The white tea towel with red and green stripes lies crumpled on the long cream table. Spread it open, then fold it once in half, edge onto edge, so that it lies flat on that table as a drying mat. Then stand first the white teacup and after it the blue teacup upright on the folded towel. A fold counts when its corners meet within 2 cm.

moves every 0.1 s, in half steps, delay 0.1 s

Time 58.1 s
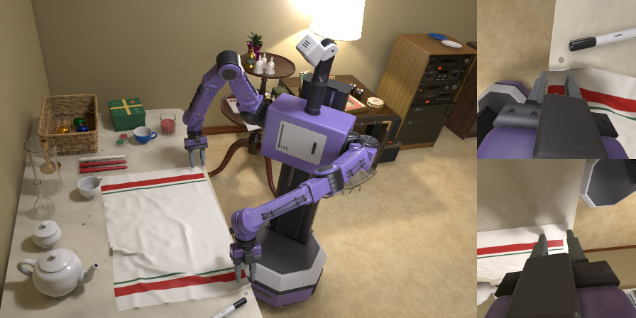C536 R488772601516593466591499542040e511647599 L541772453510595471404502472038e606705513

L500512500
hold
hold
hold
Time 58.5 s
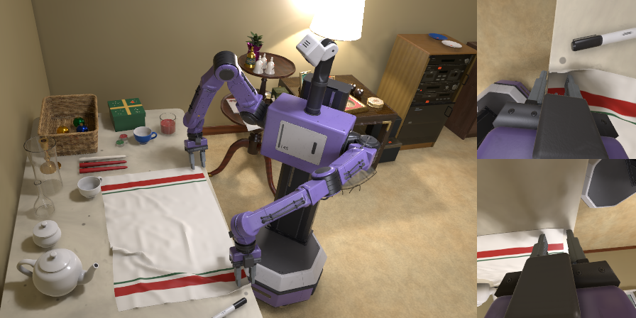C536 R488774601516593466591500542040e509648599 L541775453510595471404502472038e605707513

R500502500500502500460 L500500500500500500462
hold
hold
hold
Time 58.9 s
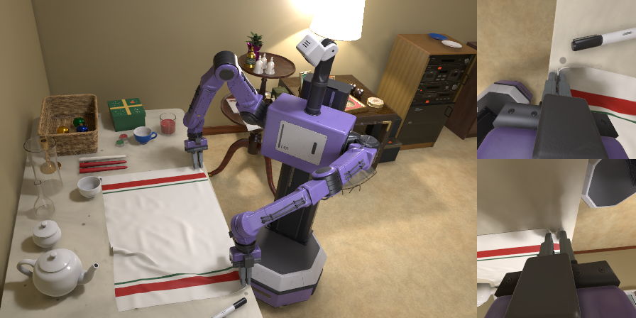C536 R488775601516593466591500542003e509648599 L541775453510595471404502472002e605707513

hold
hold
R499484502502498497500e516498486 L498484499500500504500
R497464501502498494500e533490481 L496462500499500509500
R493430503503498488500e557480477 L493430500498502518500
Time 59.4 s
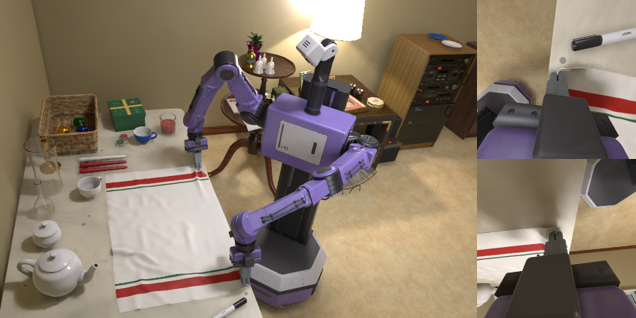C536 R488774601517593466591499542002e510648599 L541774453510595470404501472002e606707513

R493406503502500485500e569474485 L492406502498502522500
R493390507505500482500e575472490 L491388504497502527500
R494384510505500482500e571476496 L489380507496502528500
R492382516503500483500e565486487 L488380511496502528500
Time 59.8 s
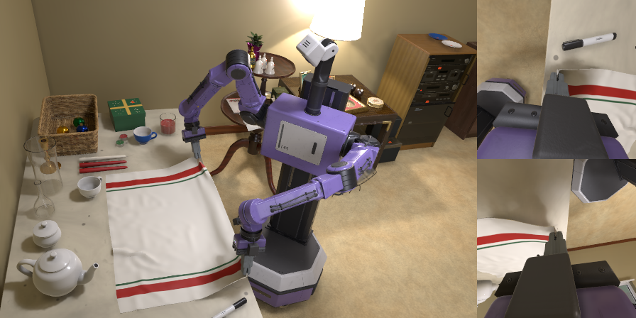C536 R487758602524592468590491542002e520644596 L540759453497595469404488473002e614696507

R492380523501502487500e561490489 L488378519497502527500
R494372536500504496500e563494486 L490370531501502524500
R495364549499508502500e564494489 L488362545503502521500
R495358561497510508500e560498488 L489358555504502519500
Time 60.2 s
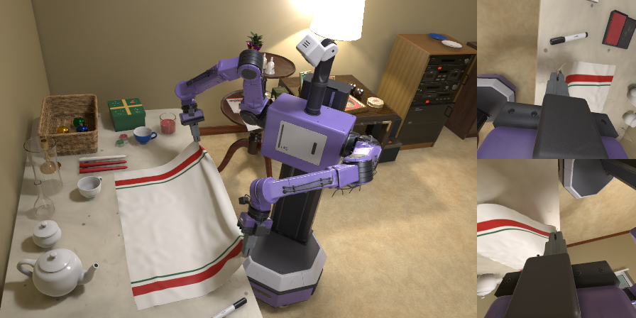C536 R485738606528591468590486540002e532642594 L538738456482593468407474475002e624685505

R498358567495510508500e542506479 L489358562504502519500
R500358571495510511500e520514472 L492358566505502518500
R504360571495510511500e502514471 L495360568505502518500
R512364574495510516500e499508483 L504364569505502515500
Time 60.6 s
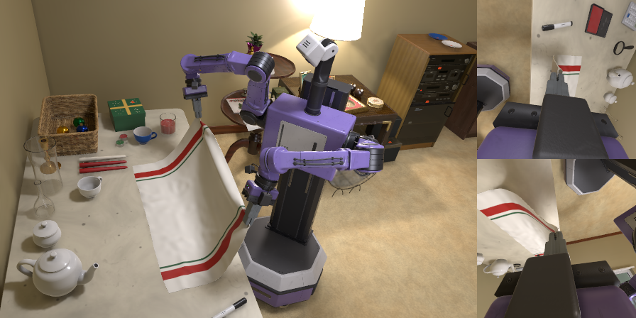C536 R485714617520591464594493535002e540642591 L536714467472591470410464475002e631674507

R521372575494508517500e501498503 L514372571506502513500
R529378578492506521500e510490521 L527376574506502509500
R536382577491506522500e514484530 L535382576507502507500
R539386577492504523500e528478546 L537386576506502506500
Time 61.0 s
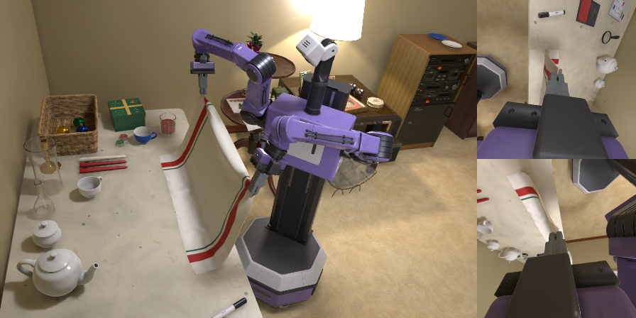C536 R488692630509591460595504530002e541643590 L538692479465590473413458475002e636665511

R538392574493504522500e539474558 L537394573506502506500
R533414561494504517500e541478559 L530414557505502503500
R524438544494504513500e527486543 L523438543
R513466525497502508500e512494522 L512466522
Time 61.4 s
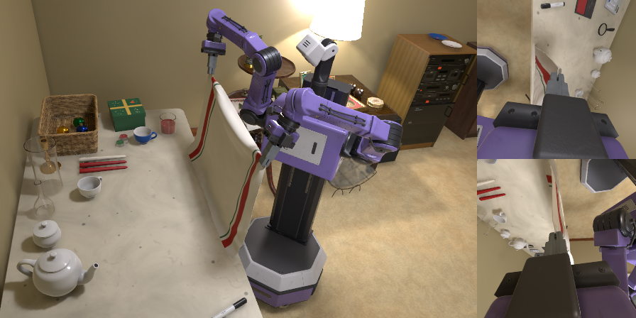C536 R495675641497590456595517527002e547639599 L544675490462589476414456475002e642657516

Re503498507
L500498500502500501500
hold
hold
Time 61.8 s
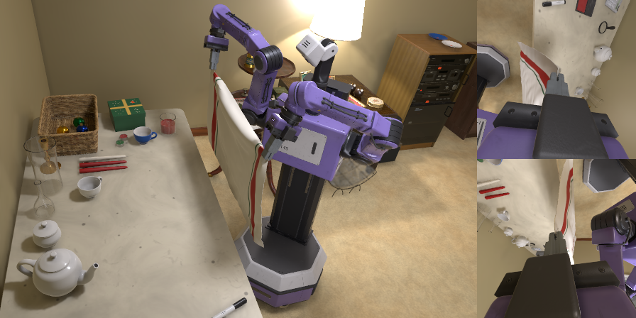C536 R495672643494589456594519527002e548638601 L545672492462590477414457474002e643655518

R502498501
hold
hold
hold
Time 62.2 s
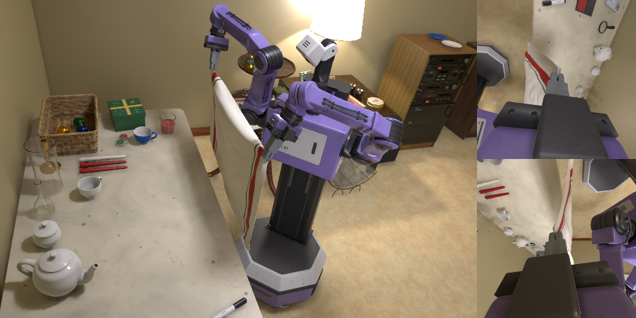C536 R496672643494589456594519527002e548638601 L545672492461589477414456474002e643656517

hold
hold
hold
hold
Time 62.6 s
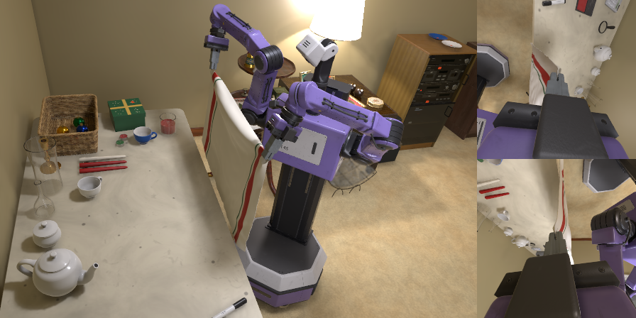C536 R496672643494589456594519527002e548638601 L545672492461589477414456474002e643656517

hold
hold
hold
hold
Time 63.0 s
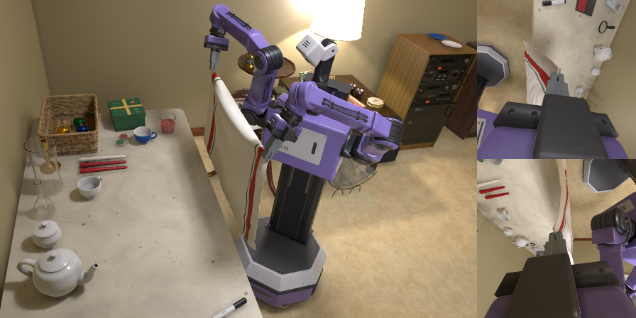C536 R496672643494589456594519527002e548638601 L545672492461589477414456474002e643656517

hold
hold
hold
hold
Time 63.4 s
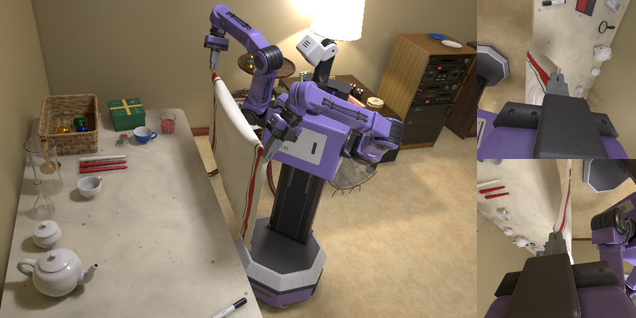C536 R496672643494589456594519527002e548638601 L545672492461589477414456474002e643656517

hold
hold
hold
hold
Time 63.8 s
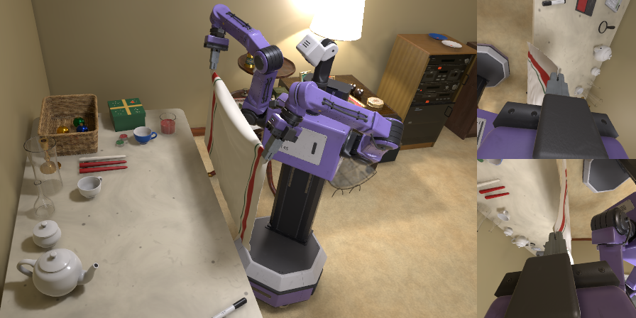C536 R496672643494589456594519527002e548638601 L545672492461589477414456474002e643656517

hold
hold
hold
hold
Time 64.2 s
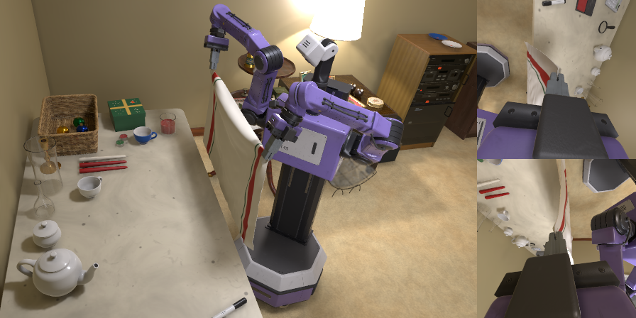C536 R496672643494589456594519527002e548638601 L545672492461589477414456474002e643656517

hold
hold
hold
hold
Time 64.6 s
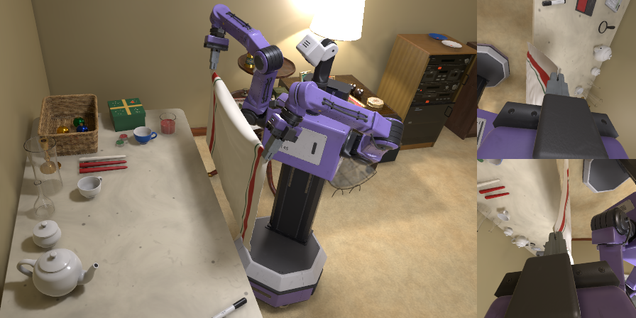C536 R496672643494589456594519527002e548638601 L545672492461589477414456474002e643656517

hold
hold
hold
hold
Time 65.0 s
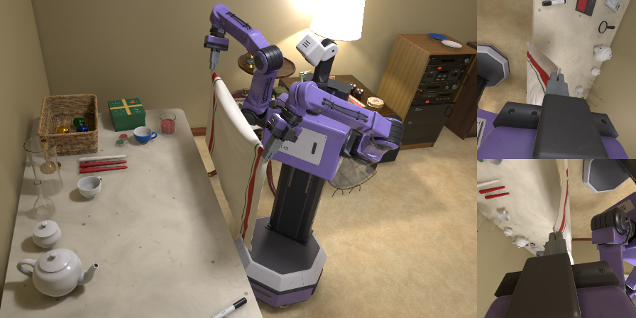C536 R496672643494589456594519527002e548638601 L545672492461589477414456474002e643656517

hold
hold
hold
hold
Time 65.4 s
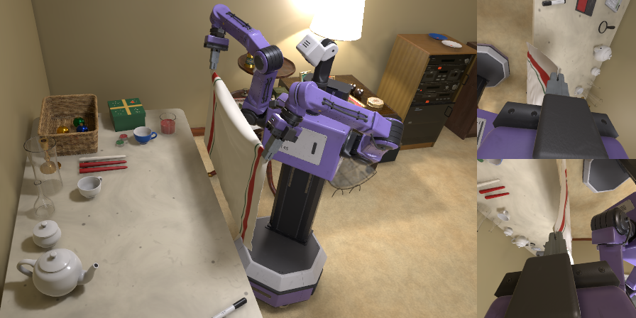C536 R496672643494589456594519527002e548638601 L545672492461589477414456474002e643656517

hold
hold
hold
hold
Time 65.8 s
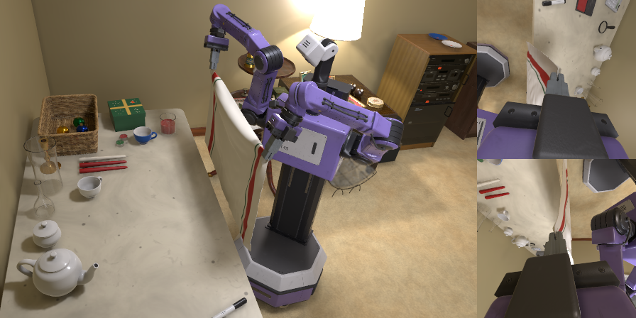C536 R496672643494589456594519527002e548638601 L545672492461589477414456474002e643656517

R483506494497502508500 L483504494497500508500
R463512488495504516500 L460512484493502515500
R428524476489508529500e463508472 L424526473489502529500
R400534467485510538500e451512465 L398536464485502538500
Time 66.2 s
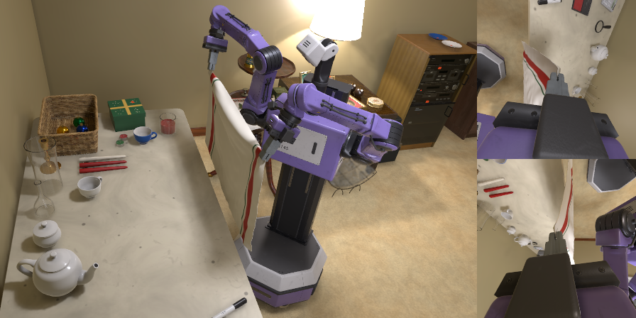C536 R492673642489588454594524525002e547638601 L542673491457587476416452475002e642657517

R383546461488510542500e440518460 L379546459484502544500
R375552461492510540500e439522459 L373550457484502547500
R377556462494510536500e436526459 L375556459484502547500
R378558461495510535500e436528462 L377558458484504547500
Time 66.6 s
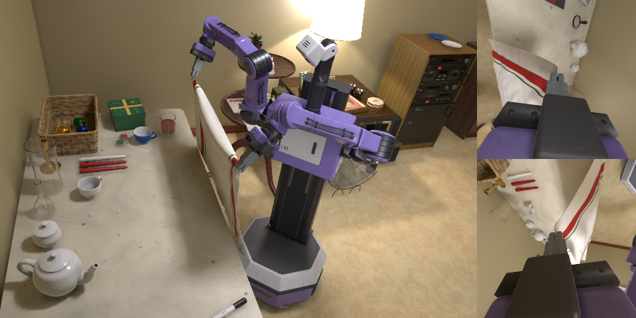C536 R473681636468580449587546518002e538641595 L522681484438573470429432481002e637664511

R380560462494508532500e437530465 L379560459484504544500
R380562462497508531500e439532469 L379560459484502544500
R380562462497508531500e440534471 L381560460484502544500
R380562462497510531500e442536473 L380560462484502544500
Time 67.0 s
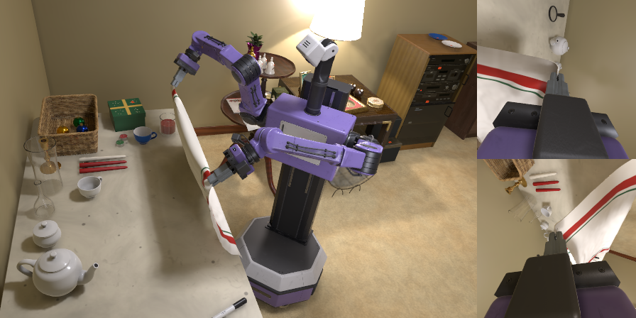C536 R453691629453572449578561513002e528645589 L502691477422553465448415488002e628676507

R383560461495510530500e444536476 L383560461484502544500
R388558464495510530500e445536482 L389558463485502543500
R408548470496508526500e455532486 L409548471486502536500
R433534479497506519500 L433534479490502527500
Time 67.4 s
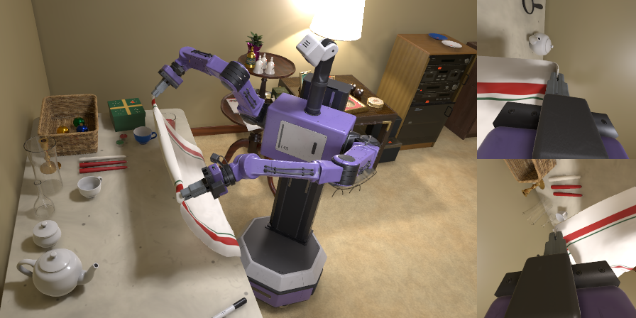C536 R433701623439562450568573508002e518651585 L482701471412530463469405496002e614690509

R463518488 L464518486
L485506493497500508500
hold
hold
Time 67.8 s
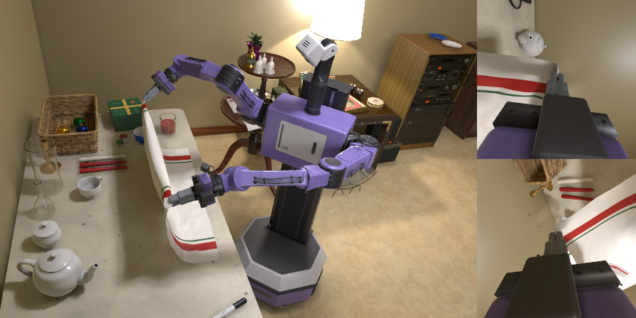C536 R427704621434557451563577506002e514654584 L476704469409521463478402500002e606698513

hold
hold
hold
hold
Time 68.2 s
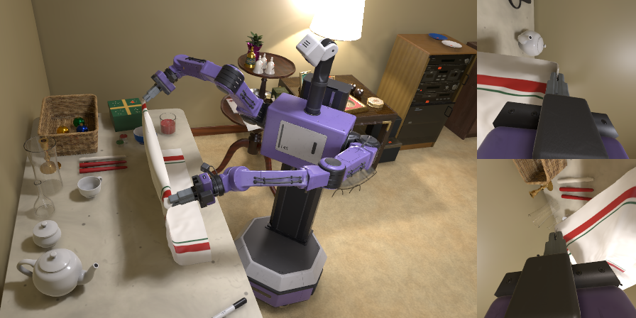C536 R427704621434557451563577506002e514654584 L476704469409520463478402500002e606698513

L501498498
hold
hold
hold
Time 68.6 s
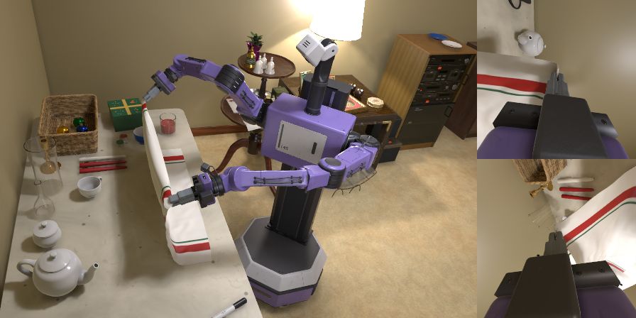C536 R427704621434557451563577506002e514654584 L476704469409520463478402500002e606698513

hold
hold
hold
hold
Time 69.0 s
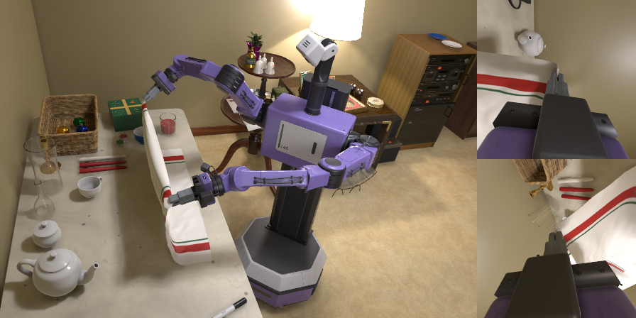C536 R427704621434557451563577506002e514654584 L476704469409520463478402500002e606698513

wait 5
R496512500 L497514498
R492530497 L492530497
R483558494e469520500 L483558494
R477582492e461528499 L477580492
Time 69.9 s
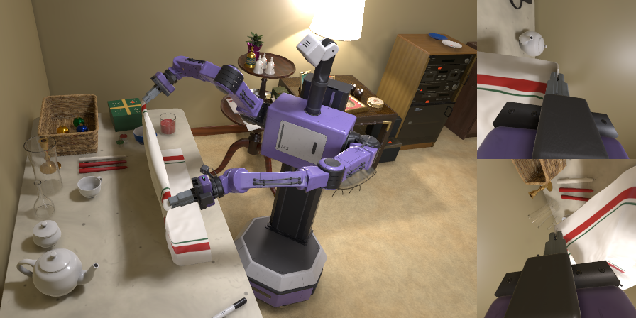C536 R426707621435557451563577506002e513655584 L475707469409520463478402500002e605699514

R480598494e452534501 L481598493501498498500
R494606498500498500500e455532504 L490604496502498497500
R522606507500498496500e460526508 L514604504506498487500
R547604516500496493500e464522513 L536602511508498477500
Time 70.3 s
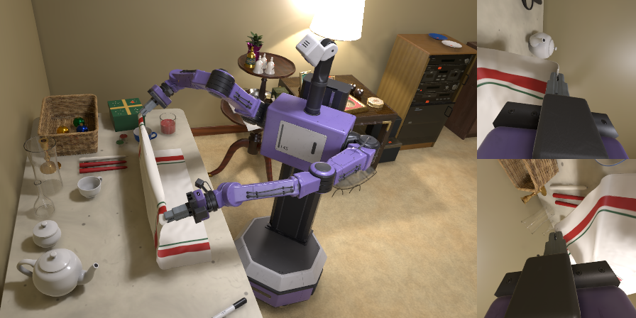C536 R423723620435557450563577506002e506659584 L472723468410522463477403499002e601706517

R567598521501496491500e466518516 L554600515510498469500
R573594523499496490500e466518521 L563598521512498465500
R570586523499496490500e464516522 L563590521511498467500
R564580522498496489500 L562582522510498469500
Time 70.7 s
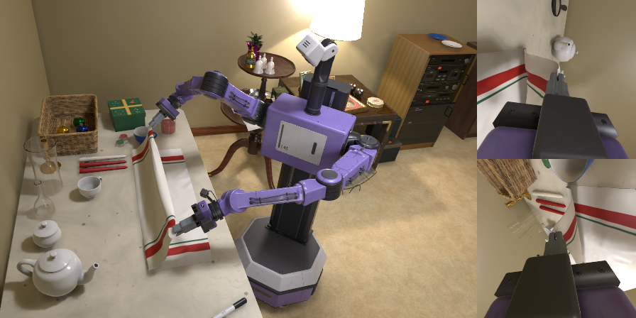C536 R433740623439560449567574508002e500663587 L480740470415538463461408493002e607709512

R562574522499496487500e464506541 L560576521509498470500
R561572520499496487500e466504547 L560574521508498469500
R561572520499496487500e464510546 L559574519508496469500
R558570518498496489500e463522540 L559570519507496471500
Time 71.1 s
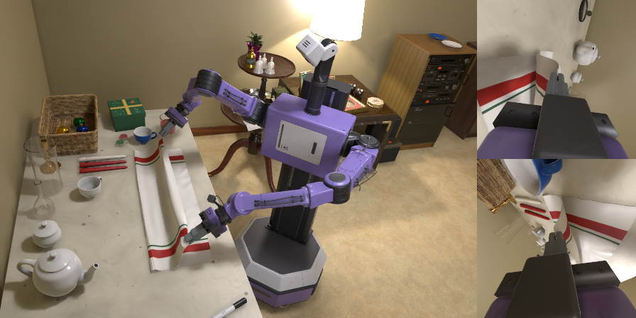C536 R444753626444563447571570508002e494664593 L490753474424554464447416488002e613708507

R549560517498496489500e465526532 L550560515506496475500
R536546514 L539546513506498480500
R523526508 L523526508
hold
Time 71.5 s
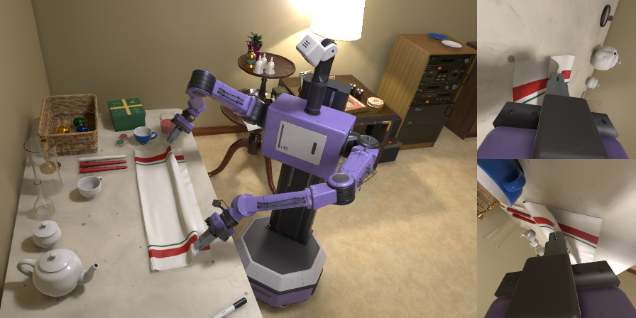C536 R451763629449566445575566509002e488668599 L498762476432564465436425485002e617707505

L503504502
R500500500501500498500
hold
hold
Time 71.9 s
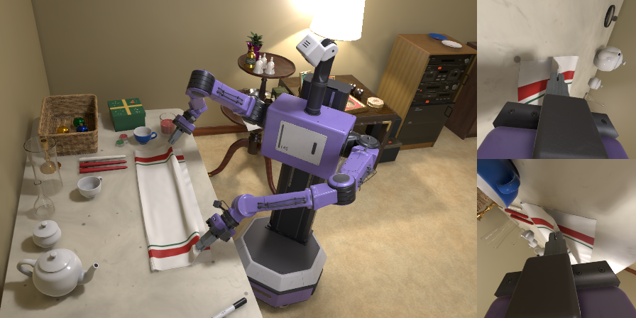C536 R452764629449566445575566509002e487669600 L499764476433566465435426484002e617707505

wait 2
R508508503 L508508503
R516518505 L513518506
R526528507 L521530508
R531532508 L522534509
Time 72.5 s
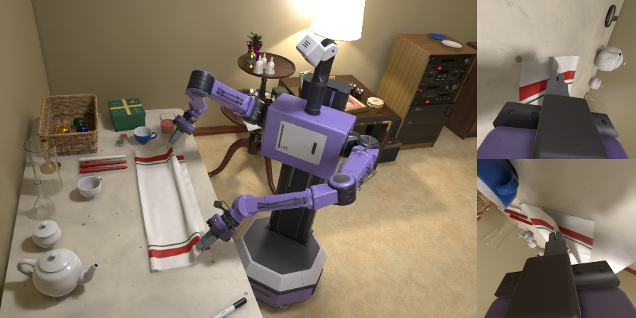C536 R453765629449566445575565509002e486669600 L500765477433566465435426484002e618707504

R531532508 L522534509
R526530507 L519530507
R517520506 L513520506501500498500
hold
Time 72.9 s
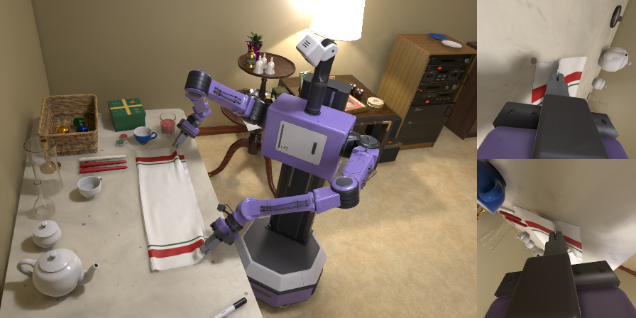C536 R458770631449566445575565509002e483672604 L503770478433566465435425484002e620709503

hold
hold
R507500500 L503500499
R513500501 L504502500
R519502503e496506502 L506502502
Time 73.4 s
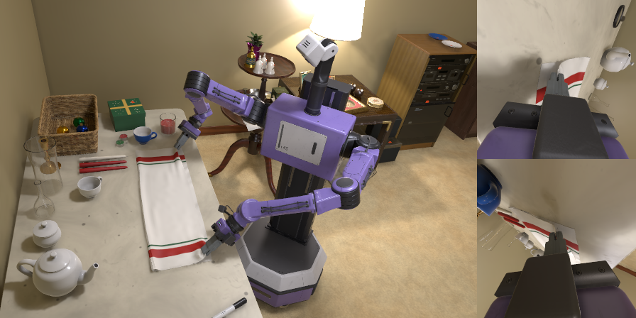C536 R459771631449566445575565509002e482673605 L504771479433566465435426484002e621710503

R519502503e495510504 L508502503
hold
R506500502
hold
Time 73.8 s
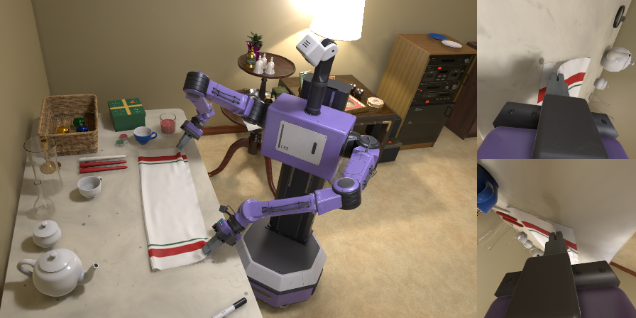C536 R462772631449566445575565509002e482673606 L505772479433566465435426484002e622710502

hold
hold
R501500498500500500522 L500500500500500500522
hold
hold
